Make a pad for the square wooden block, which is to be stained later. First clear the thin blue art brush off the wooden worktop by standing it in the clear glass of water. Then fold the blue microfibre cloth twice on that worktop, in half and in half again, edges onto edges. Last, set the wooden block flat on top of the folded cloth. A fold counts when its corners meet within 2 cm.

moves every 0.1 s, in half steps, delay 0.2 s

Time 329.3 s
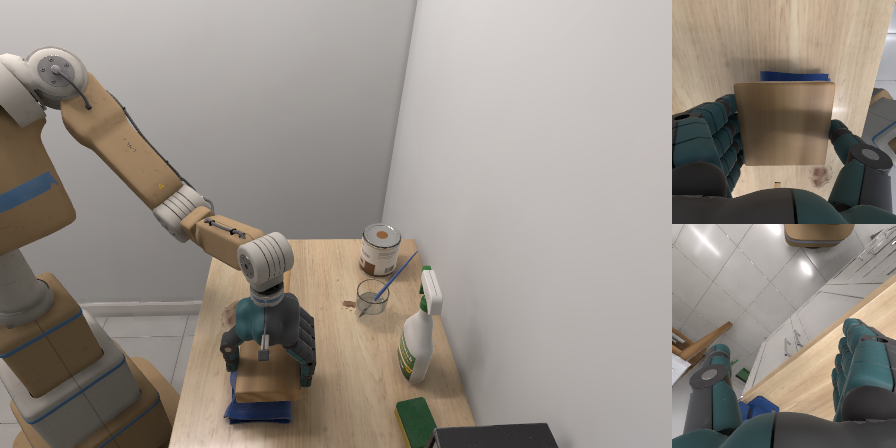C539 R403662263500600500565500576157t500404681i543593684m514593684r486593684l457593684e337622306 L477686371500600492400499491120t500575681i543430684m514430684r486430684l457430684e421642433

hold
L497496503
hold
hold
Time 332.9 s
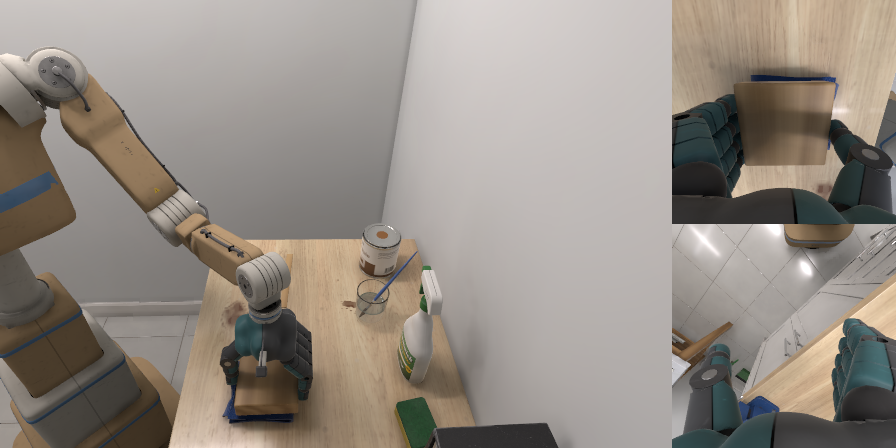C539 R403662263500600500565500576157t500404681i543593684m514593684r486593684l457593684e337622306 L476698370500600491400499492120t500575681i543430684m514430684r486430684l457430684e417646433

hold
L498498501t500482502i500508501m500508501r500508501l500508501
Lt500494501i500503500m500503500r500503500l500503500
Lt500501500i500499500m500499500r500499500l500499500
Lt500501500i500499500m500499500r500499500l500499500
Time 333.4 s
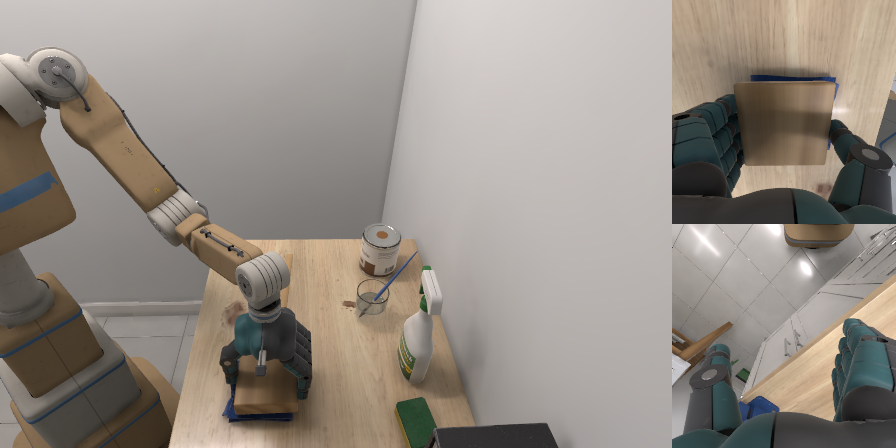C539 R403662263500600500565500576157t500404681i543593684m514593684r486593684l457593684e337621306 L476698371500600491400499492120t500575681i543430684m514430684r486430684l457430684e416646434

Lt500501500i500498500m500498500r500498500l500498500
Lt500502500i500498500m500498500r500498500l500498500
Lt500506500i500494500m500494500r500494500l500494500
Lt500512500i500490500m500490500r500490500l500490500
L496496501t500511500i500490500m500490500r500490500l500490500
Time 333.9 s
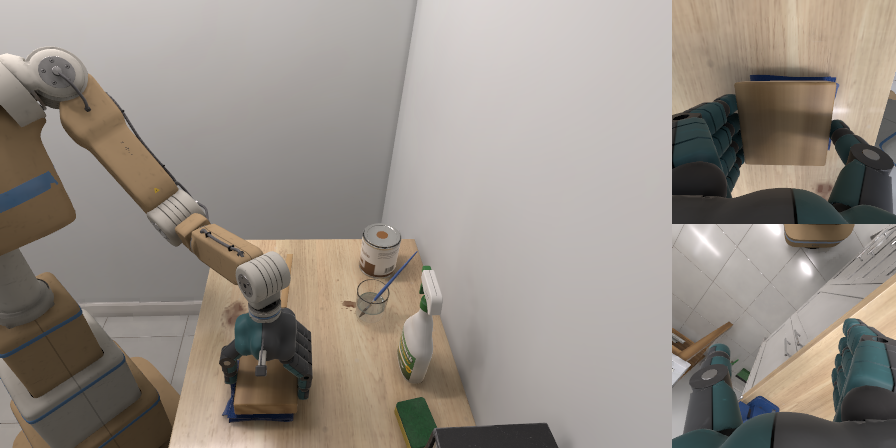C539 R403662263500600500565500576157t500404681i543593684m514593684r486593684l457593684e337621306 L476698371500600491400499492125t500578680i543427684m514427684r486427684l457427684e417646434

Lt500507500i500491500m500491500r500491500l500491500
hold
hold
hold
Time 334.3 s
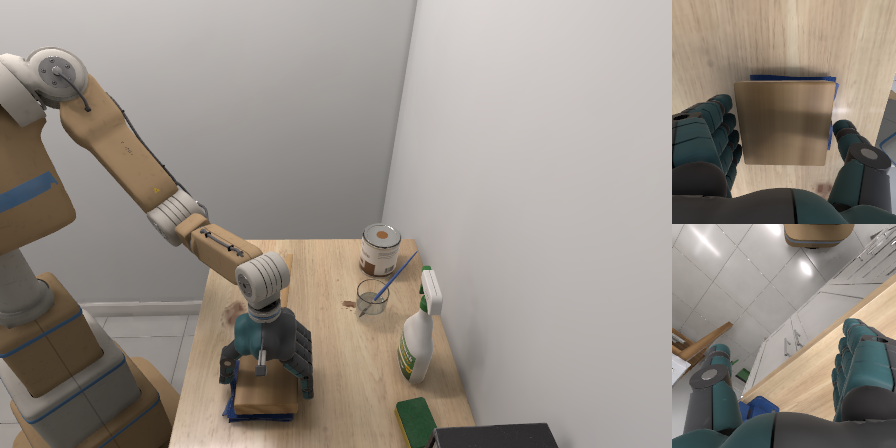C539 R403662263500600500565500576157t500404681i543593684m514593684r486593684l457593684e337621306 L475698371500600491400499492147t500589680i543416684m514416684r486416684l457416684e416646434

hold
L498474501
L497450503
L496426517496500493500
L494416532491500487500
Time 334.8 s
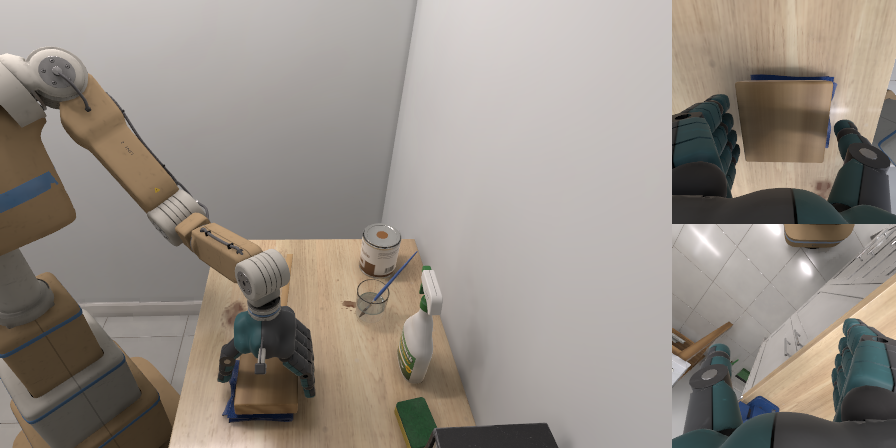C539 R403662263500600500565500576157t500404681i543593684m514593684r486593684l457593684e337621306 L475695371500600491400500492151t500590680i543413684m514413684r486413684l457413684e417646434

L494418548486500481500
L494428556484500479500
L493446549487500482500
L497464532492500488500
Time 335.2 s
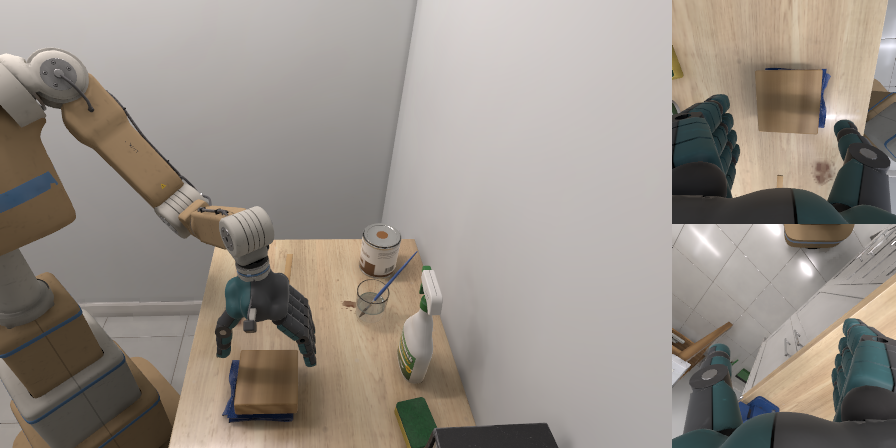C539 R403662263500600500565500576157t500404681i543593684m514593684r486593684l457593684e337621306 L475678378513598484401511491151t500590680i543413684m514413684r486413684l457413684e417648443

R497498500 L498482515498500494500
hold
hold
hold
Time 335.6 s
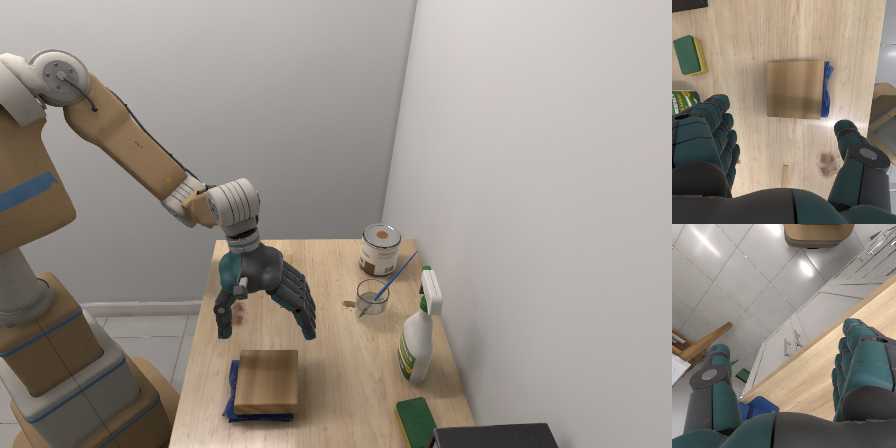C539 R403662263500600500565500576157t500404681i543593684m514593684r486593684l457593684e337621306 L474672383521595478402519491151t500590680i543413684m514413684r486413684l457413684e417650454

hold
hold
L498494501
L498494501
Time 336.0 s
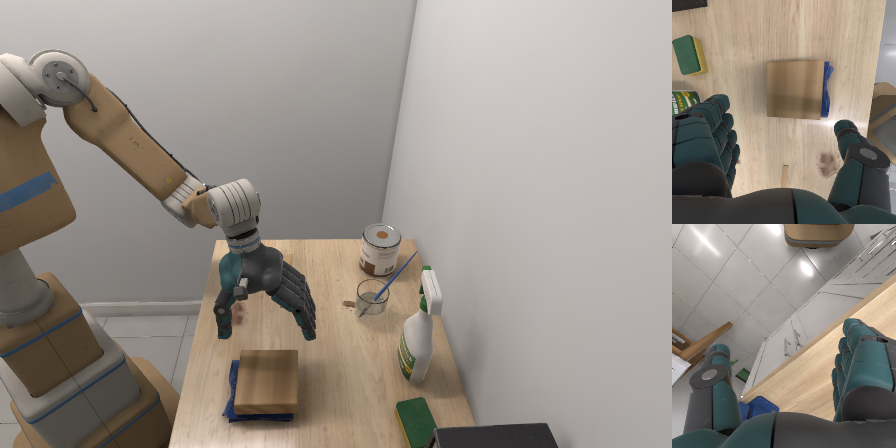C539 R403662263500600500565500576157t500404681i543593684m514593684r486593684l457593684e337621306 L474672383520596479402519491151t500590680i543413684m514413684r486413684l457413684e417650454

hold
hold
hold
hold
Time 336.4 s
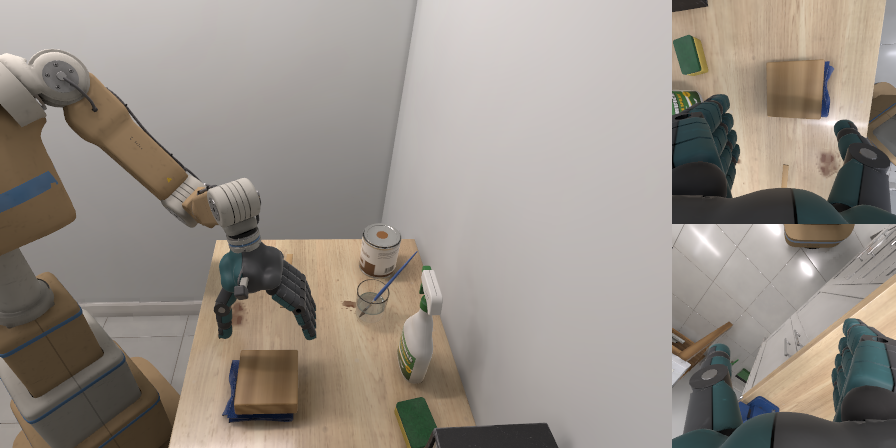C539 R403662263500600500565500576157t500404681i543593684m514593684r486593684l457593684e337621306 L474671383520596479402519491151t500590680i543413684m514413684r486413684l457413684e417649454

hold
hold
hold
hold
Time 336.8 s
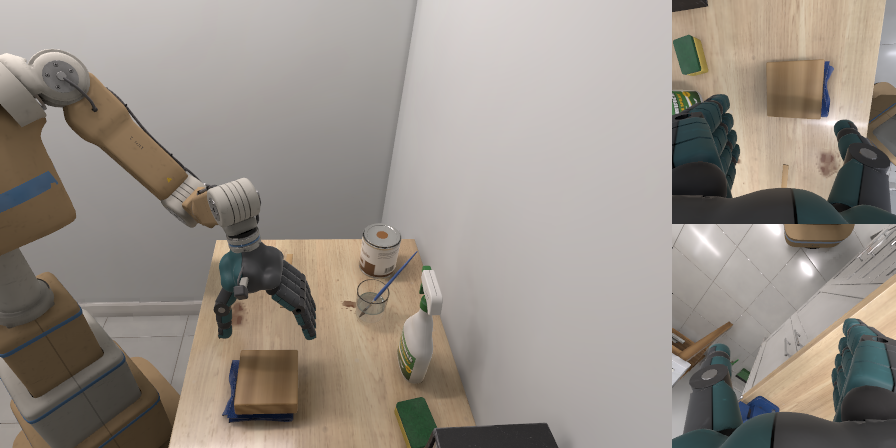C539 R403662263500600500565500576157t500404681i543593684m514593684r486593684l457593684e337621306 L474671384520596479402519491151t500590680i543413684m514413684r486413684l457413684e417649454

hold
hold
hold
hold
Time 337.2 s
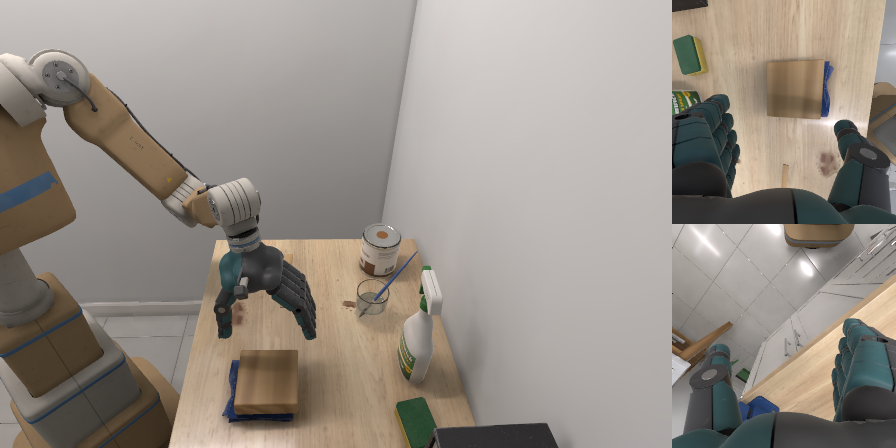C539 R403662263500600500565500576157t500404681i543593684m514593684r486593684l457593684e337621306 L474671384520596479402519491151t500590680i543413684m514413684r486413684l457413684e417649454

done
